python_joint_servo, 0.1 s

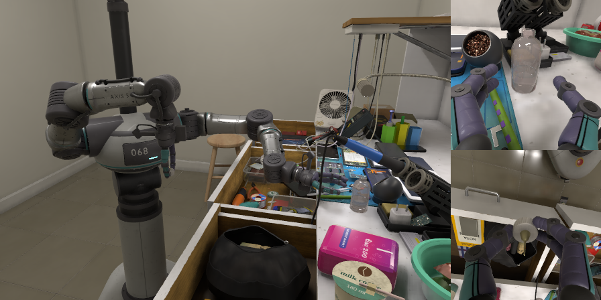R joints 126 4 72 61 -52 -96 -99, 368 -15 875, 0 0 -100, -88 48 1, 16, tips 0 -16 96, 8 11 95, -8 12 96. L joints 97 56 67 90 -3 59 18, 519 358 808, 89 45 -6, 45 -89 0, 52, tips 0 32 96, 8 -31 97, -8 -31 97. Torso joints 92. Camera 978 -223 1137, -82 47 -32, 50 87 0
right.servo_j([2.190, 0.074, 1.265, 1.060, -0.911, -1.676, -1.723])
right.gripper.move(0.016)
right.move_thumb(0.000, -0.016, 0.096)
right.move_index(0.008, 0.011, 0.095)
right.move_middle(-0.008, 0.012, 0.096)
left.servo_j([1.693, 0.985, 1.165, 1.565, -0.045, 1.032, 0.318])
left.gripper.move(0.052)
left.move_thumb(0.000, 0.032, 0.096)
left.move_index(0.008, -0.031, 0.097)
left.move_middle(-0.008, -0.031, 0.097)
torso.move(0.092)

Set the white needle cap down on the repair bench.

right.gripper.move(0.001)
right.move_thumb(0.000, -0.003, 0.091)
right.move_index(0.008, 0.003, 0.093)
right.move_middle(-0.008, 0.003, 0.093)
left.servo_j([1.756, 1.124, 1.137, 1.878, -0.057, 1.143, 0.249])
left.gripper.move(0.053)
left.move_index(0.008, -0.032, 0.097)
left.move_middle(-0.008, -0.032, 0.096)
